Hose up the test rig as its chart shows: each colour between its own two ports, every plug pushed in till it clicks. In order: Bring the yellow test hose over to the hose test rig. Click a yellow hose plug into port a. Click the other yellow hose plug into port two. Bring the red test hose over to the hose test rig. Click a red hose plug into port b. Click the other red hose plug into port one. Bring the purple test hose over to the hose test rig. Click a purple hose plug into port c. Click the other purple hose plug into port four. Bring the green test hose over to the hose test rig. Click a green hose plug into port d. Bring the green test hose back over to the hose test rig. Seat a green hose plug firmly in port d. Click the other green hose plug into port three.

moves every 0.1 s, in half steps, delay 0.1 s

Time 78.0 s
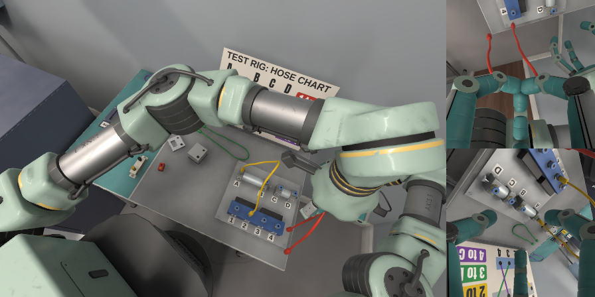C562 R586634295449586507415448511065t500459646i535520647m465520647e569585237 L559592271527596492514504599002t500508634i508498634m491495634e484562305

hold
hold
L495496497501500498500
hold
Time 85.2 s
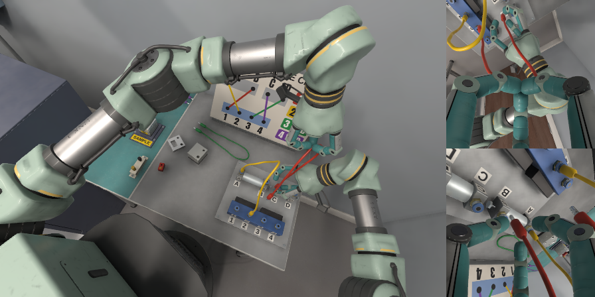C562 R560653300449586507415448511032t500476646i520512646m479512646e575601226 L558592304531594487538500592001t500508634i508498633m491495634e475564318

Rt500501501i500500501m500500501
Rt500503499i497498499m503498499
Rt500501501i499500501m501500501
Rt500502499i497499499m503499499
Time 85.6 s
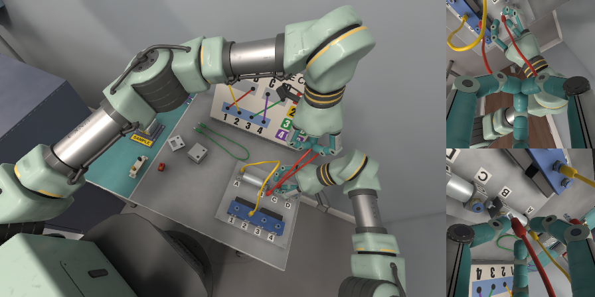C562 R560653300449586507415448511027t500478646i518510646m481511646e575601226 L558592304531594487538500592001t500508634i508498633m491495634e475564318

Rt500506498i492496497m507496497
Rt500501500i499499500m501499500
Rt500504499i495497498m505497498
Rt500498501i502501501m498501501
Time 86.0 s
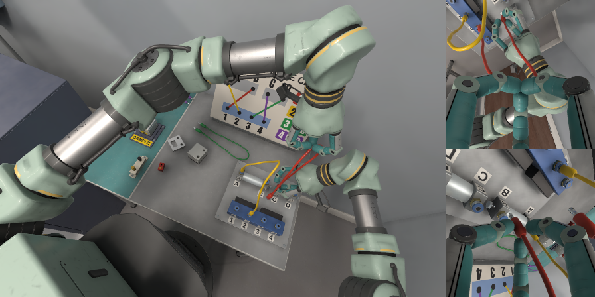C562 R560653300449586507415448511017t500482645i513508644m486508644e575601226 L558592304531594487538500592001t500508634i508498633m491495634e475564318

Rt500498501i503502502m497502502
hold
hold
hold
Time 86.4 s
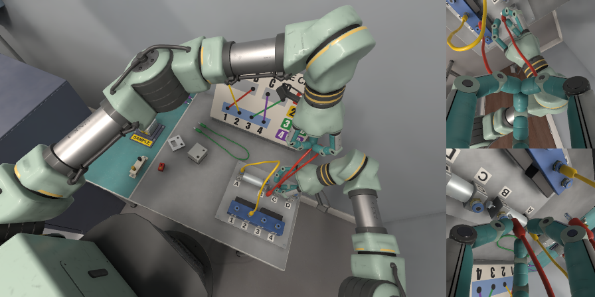C562 R560653300449586507415448511022t500481646i516509646m484509646e575601226 L558592304531594487538500592001t500508634i508498633m491495634e475564318

hold
hold
Rt500504500i496498500m503498500
Ri496497500m504498500
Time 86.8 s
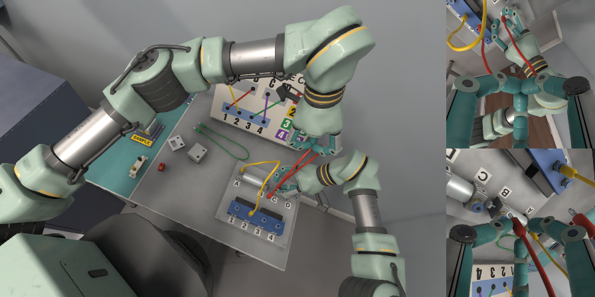C562 R560653300449586507415448511023t500480646i516510647m483510647e575601226 L558592304531594487538500592001t500508634i508498633m491495634e475564318

Rt500504500i496497500m504498500
Rt500504500i495497500m504497500
Rt500504500i495497500m504497500
Rt500504500i495497500m505497500
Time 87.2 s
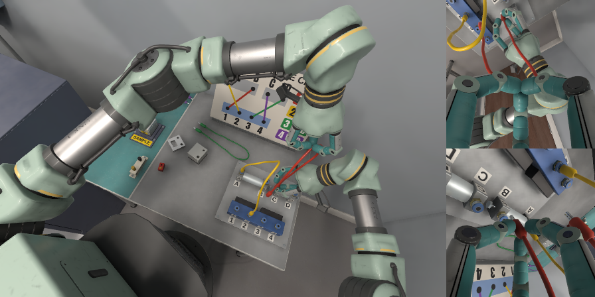C562 R560653300449586507415448511014t500485646i512507647m487508647e575601226 L558592304531594487538500592001t500508634i508498633m491495634e475564318

Rt500502499i496498498m504498498
Rt500507496i490494493m510495493
Rt500511493i484491489m516491489
Rt500512493i483491489m517491489
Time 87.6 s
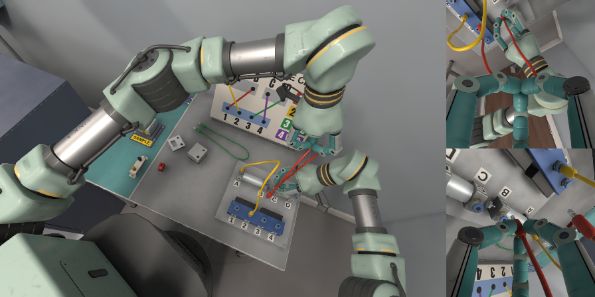C562 R560653300449586507415448511011t500486647i511506647m488507647e575601226 L558592304531594487538500592001t500508634i508498633m491495634e475564318

Ri484492490m516492491
R494500501499500497500 L494500501
R491502506499500494500t500511495 L492502502
R486508515497500489500 L490510505
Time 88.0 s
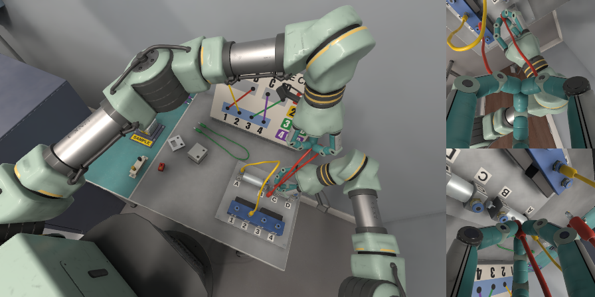C562 R560654300449586507415449511009t500487645i510505646m489506646e575601226 L558592304531594487538500592001t500508634i508498633m491495634e475564318

R483512523498500485500 L486516510
R480516528497500482500 L484524514
R479516529497500482500 L482530517
R480516528496500483500 L483534515
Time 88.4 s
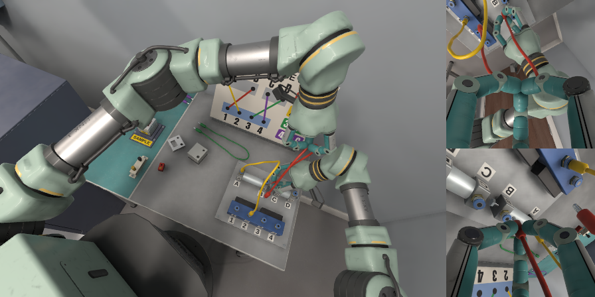C562 R558656304456590505411456512009t500487646i510505646m489506646e573601230 L557595305532594487538500592001t500508634i508498633m491495634e473566320

R482514524496500483500 L484534518
R487508518499500487500 L483534515
R491504511 L483532515
R493500503500502496500 L483530513
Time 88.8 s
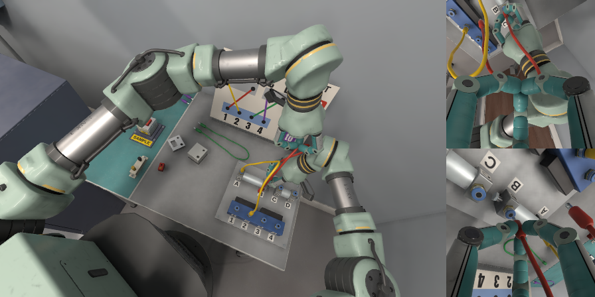C562 R556659308465594503407465512009t500487646i510505646m489506646e570600235 L554602309532594487538500592001t500508633i507498633m491495634e470571325

L486524510
L490516508
R498496499500500500500 L492510505
hold
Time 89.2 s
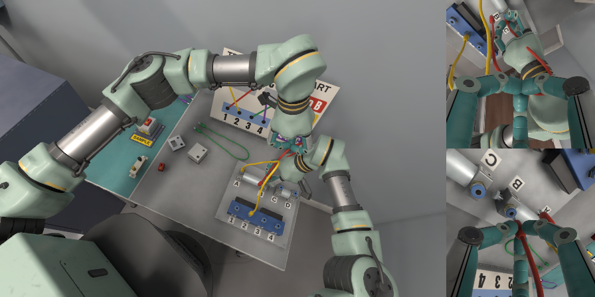C562 R555660309467594504407467513009t500487646i510505646m489506646e570600236 L552607311532594487538500592000t500508633i507499633m492495634e468575328

Ri484493490m515491491
hold
hold
hold
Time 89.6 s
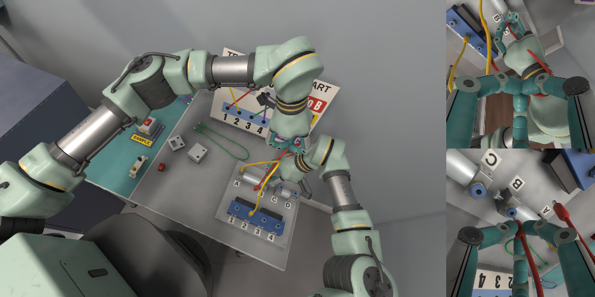C562 R555660309466594504407466513009t500487646i510505646m488506646e569600236 L552608311532594487538500592000t500508633i507499633m492495634e467575328

hold
R499498497 L498498496
hold
hold
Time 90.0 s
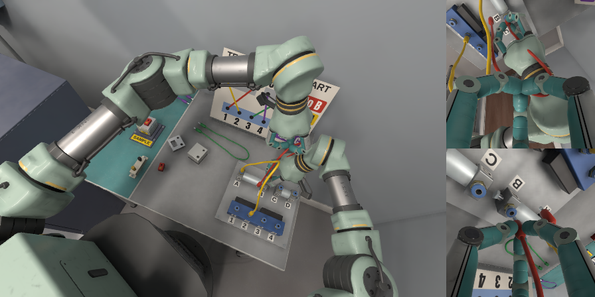C562 R555660309466594504407466513009t500487646i510505646m488506646e569600236 L552607311532594487538500592000t500508633i507499633m492495634e467575328

R498496496
hold
hold
hold
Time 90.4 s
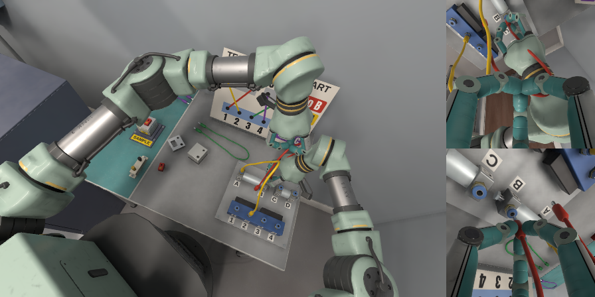C562 R556660309466594504407466513009t500487646i510505646m488506646e570600236 L552608311532594487538500592000t500508633i507499633m492495634e467575328

R497498498498500496500
R497498498495500492500
R495502497492500490500
R495504497492500490500
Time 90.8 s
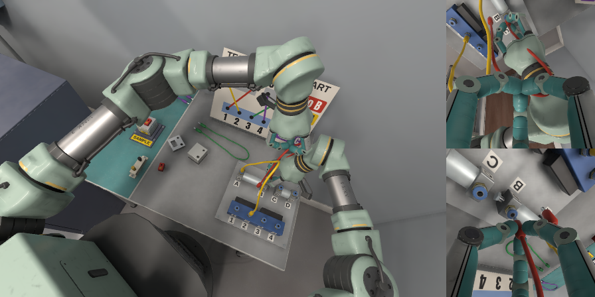C562 R556660309468595502406468513009t500487646i510505646m488506646e569600236 L552608311532594487538500592000t500508633i507499633m492495634e467575328

R497510498
R498512496t500511494i484494491m516492491
R498512496
R498510496
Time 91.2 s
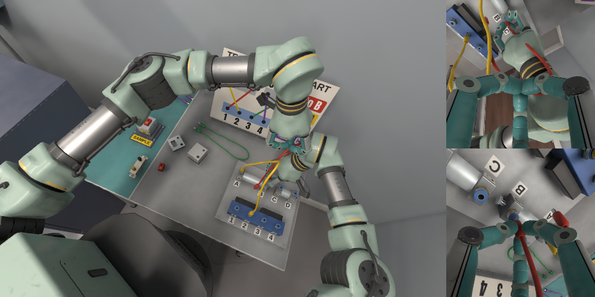C562 R556662309472596499405473514009t500487646i510505646m488506646e568600238 L552608311532594487538500592000t500508633i507499633m492495634e467575328

hold
hold
hold
R497506498
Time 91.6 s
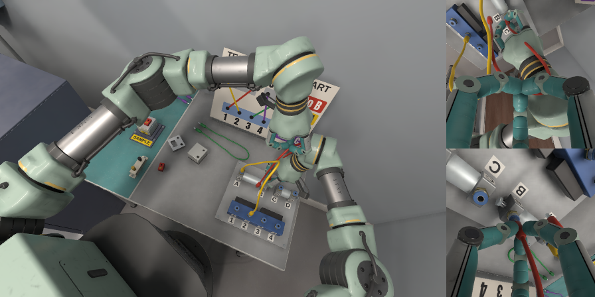C562 R555663308472596499405473514008t500488645i510506646m489507646e568600238 L552607311532594487538500592000t500508633i507499633m492495634e467575328

R497510498
R497514498
R498520496
R498524496
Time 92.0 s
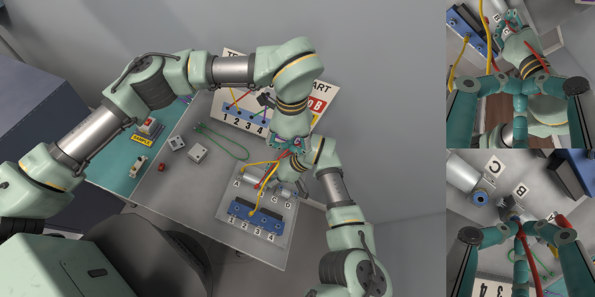C562 R555664309472596499405473514008t500488645i509506646m489507646e568601238 L552608311531594487538500592000t500508633i507499633m492495634e468575328

R498528496
R498530496
R496530495t500508496i485491491m515489491
R495522497t500509496i485490490m515490491
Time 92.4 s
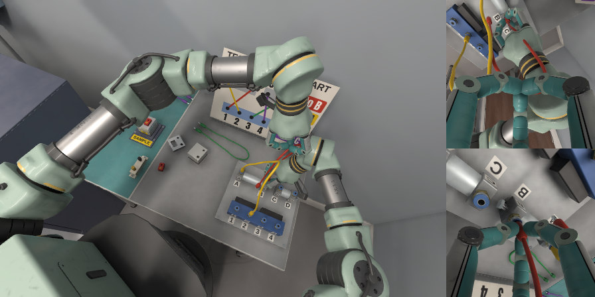C562 R556666309472596500405473514008t500489644i509507646m489508646e568602238 L552607311532594487538500592000t500508633i507499633m492495634e468575328

hold
hold
hold
R495512497
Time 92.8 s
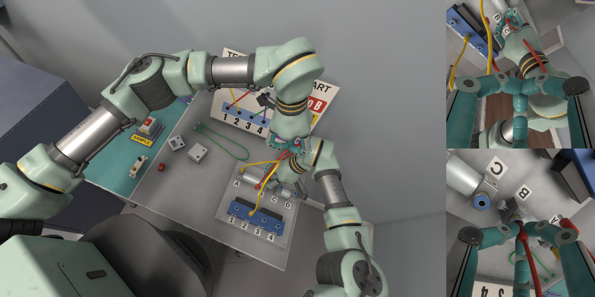C562 R556666309472596500405473514008t500490644i509507646m489508646e567602239 L552607311532594487538500592000t500508633i507499633m492495634e468575328

R495504497
R495498497
R495492497t500506497i489492493m511492493
R495492497t500503499i496498498m504497498
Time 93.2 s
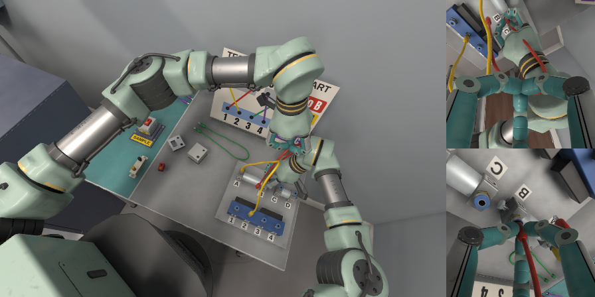C562 R556666309472596499405473514008t500489644i509507646m489508646e567602239 L552608311531594487538500592000t500508633i507499633m492495634e468575328

Rt500500499i500501500m500501500
Rt500499500i502502500m499502500
Rt500497500i502502500m498502500
Rt500497499i503502499m497502499
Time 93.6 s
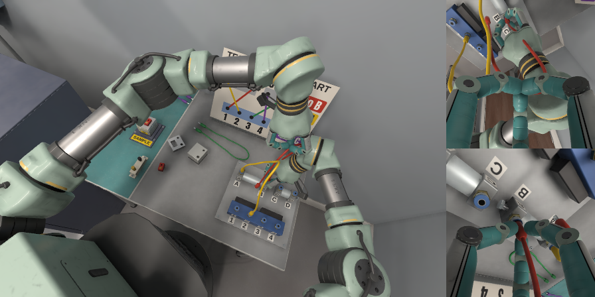C562 R556665309472596499405473514012t500487645i511508646m487509647e568602238 L552608311531594487538500592000t500508633i507499633m492495634e467575328

Rt500488500i511505500m491505500
Rt500487501m491504500
Rt500491502
hold
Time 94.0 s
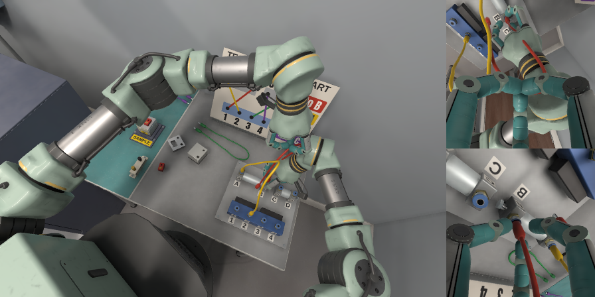C562 R555665308472596499405473514029t500477645i518512646m481513646e568601238 L552607311532594487538500592000t500508633i507499633m492495634e467575328

R499496497i502501501
R507490497
R519482496
R538468496
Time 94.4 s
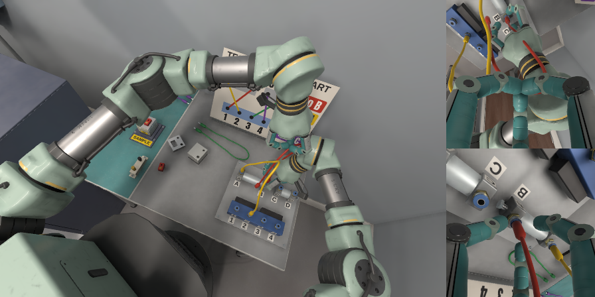C562 R556665308472596499405473514037t500474646i523514647m478514646e568601238 L552608311531594487538500592000t500508633i507499633m492495634e467575328

R555456492
R563448486502502501500
R563446476504506505500
R540448455508516514500
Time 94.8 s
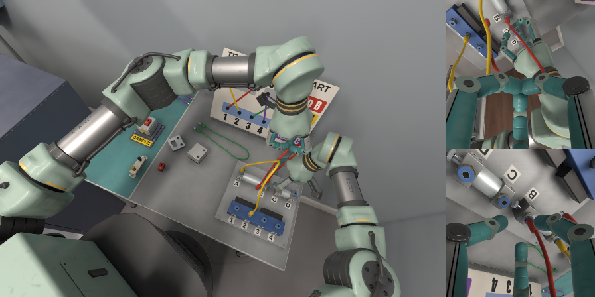C562 R565658308472596499405472515037t500474646i523514647m478514646e569596238 L552608311531594487538500592000t500508633i507499633m492495634e468575328

R513450437511524521500t500495500i504502499m496502500e549512410
R473458431513526525500t500487500i511506499m489506500e553530396
R446464440511526524500t500486500i512506500m488506500
R424472459508522521500
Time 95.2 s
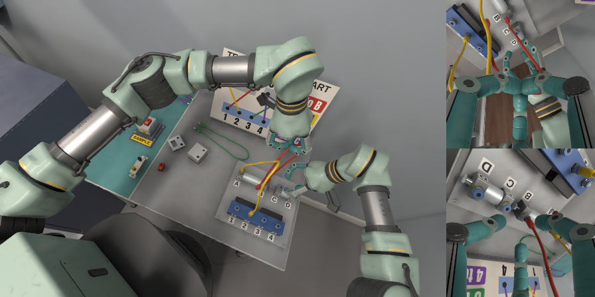C562 R569650299462592509411461524045t500469646i526515646m474516646e577596223 L552608311531594487538500592000t500508633i507499633m492495634e467575328

R420476478505516518500t500496500
R433482493504510512500
R453488499504506509500
R475494498
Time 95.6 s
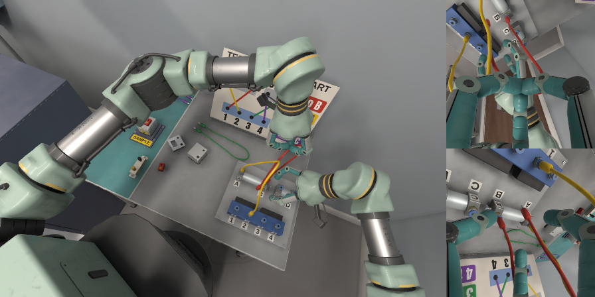C562 R556646294454587518419451532065t500459646i535520647m465520646e581602213 L552607311531594487538500592000t500508633i507499633m492495634e467575328

R488496497501502503500
hold
hold
hold
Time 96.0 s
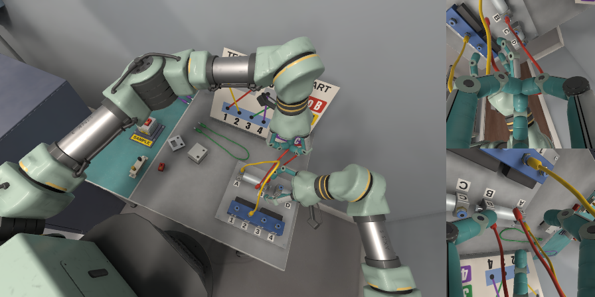C562 R553645293452586519421449533065t500459646i535520647m465520646e581603212 L552608311531594487538500592000t500508633i507499633m492495634e468575328

hold
hold
R496498502
hold
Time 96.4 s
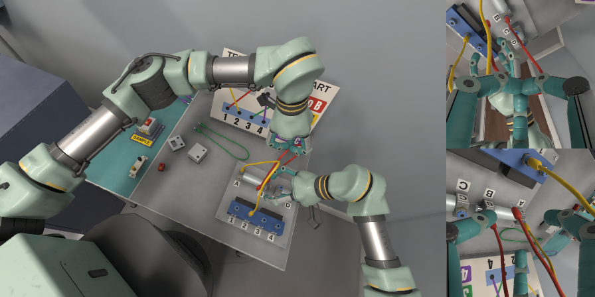C562 R553645293452586519421449533065t500459646i535520647m465520646e581603212 L552608311531594487538500592000t500508633i507499633m492495634e468575328

hold
hold
hold
hold
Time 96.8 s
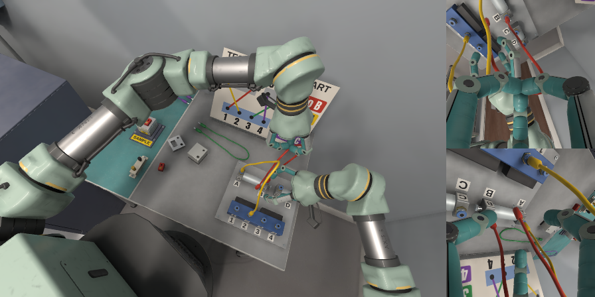C562 R553645294452586519421449533065t500459646i535520647m465520646e581603212 L552608311531594487538500592000t500508633i507499633m492495634e468575328

hold
hold
hold
hold
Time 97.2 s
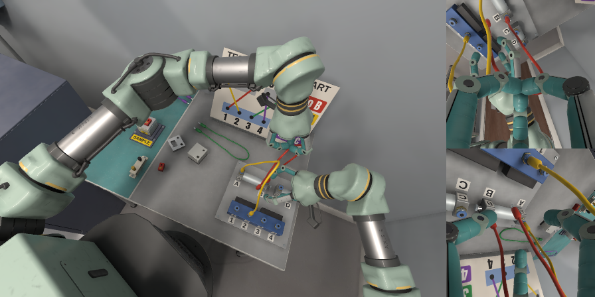C562 R553645294452586519421449533065t500459646i535520647m465520646e581603212 L552608311531594487538500592000t500508633i507499633m492495634e468575328

hold
hold
hold
hold
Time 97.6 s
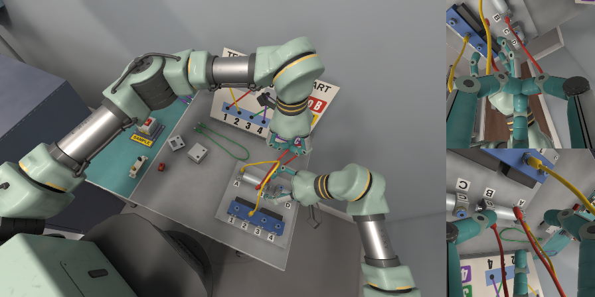C562 R553645294452586519421449533065t500459646i535520647m465520646e581603212 L552608311531594487538500592000t500508633i507499633m492495634e468575328

hold
hold
hold
hold
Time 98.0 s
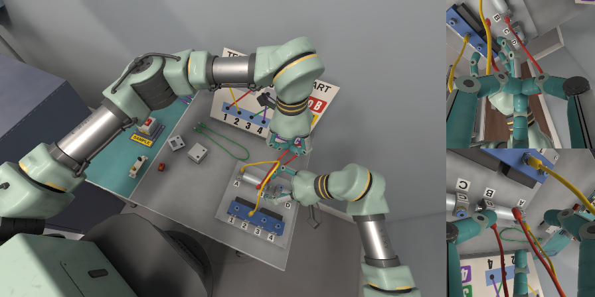C562 R553645294452586519421449533065t500459646i535520647m465520646e581603212 L552608311531594487538500592000t500508633i507499633m492495634e468575328

hold
hold
hold
hold
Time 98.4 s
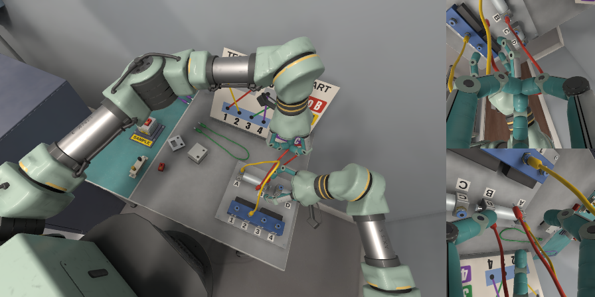C562 R553645294452586519421449533065t500459646i535520647m465520646e581603212 L552608311531594487538500592000t500508633i507499633m492495634e468575328

hold
hold
hold
hold
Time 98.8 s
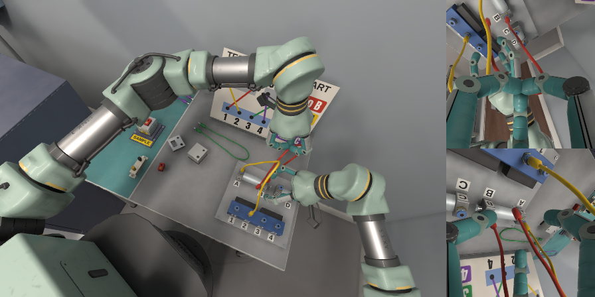C562 R553645294452586519421449533065t500459646i535520647m465520646e581603212 L552608311531594487538500592000t500508633i507499633m492495634e468575328

hold
hold
R492506505t500502500i497499500m502499500
R487518513t500511500i490494500m509495500 Lt500491494i489504492m514508490
